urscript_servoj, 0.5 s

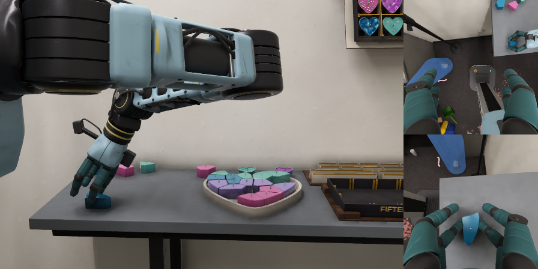R joints 82 44 -100 102 -80 52 -132, 451 -55 886, -2 50 -87, 100 5 0, 40, tips 19 -28 131, 19 28 131, -19 21 132, -19 -21 132. L joints 128 60 -78 125 -58 110 -18, 323 200 1214, 20 0 -98, 0 -100 0, 112, tips 19 66 131, 19 -66 131, -19 -66 131, -19 66 131. Torso joints 704. Base. Camera -357 -456 1197, 96 18 -22, 19 -98 -1
servoj([1.4264, 0.7666, -1.7458, 1.7868, -1.3889, 0.9029, -2.2977]) # right
rq_move(164) # right
set_thumb([0.019, -0.028, 0.131]) # right
set_index([0.019, 0.028, 0.131]) # right
set_middle([-0.019, 0.021, 0.132]) # right
set_ring([-0.019, -0.021, 0.132]) # right
servoj([2.2283, 1.0535, -1.3545, 2.1878, -1.0043, 1.9143, -0.3147]) # left
rq_move(0) # left
set_thumb([0.019, 0.066, 0.131]) # left
set_index([0.019, -0.066, 0.131]) # left
set_middle([-0.019, -0.066, 0.131]) # left
set_ring([-0.019, 0.066, 0.131]) # left
set_torso([0.704])
set_base([0.000, 0.000, 0.0000])

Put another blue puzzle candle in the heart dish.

servoj([1.4643, 0.7847, -1.7214, 1.8186, -1.3672, 0.9441, -2.2756]) # right
rq_move(163) # right
set_middle([-0.019, 0.007, 0.127]) # right
set_ring([-0.019, -0.008, 0.127]) # right
set_base([0.000, 0.000, 0.0001])
